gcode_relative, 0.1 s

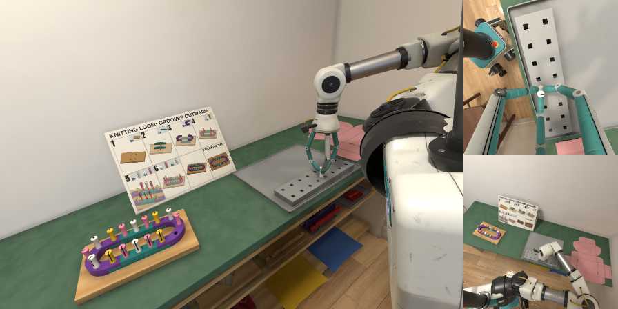R 239 -406 865, 0 0 -100, 35 -94 0, 11, tips 0 -12 200, 10 6 199, -10 6 199. Base. Camera 159 288 1271, 48 -76 -44, -87 -49 -11

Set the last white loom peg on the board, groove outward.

G91 G1 X0.0 Y0.0 Z0.0 A0.0 B0.0 C0.0 S0.3
M100 (thumb) 0.0 4.5 -2.0
M100 (index) -5.2 -2.8 -2.4
M100 (middle) 5.2 -3.3 -2.4
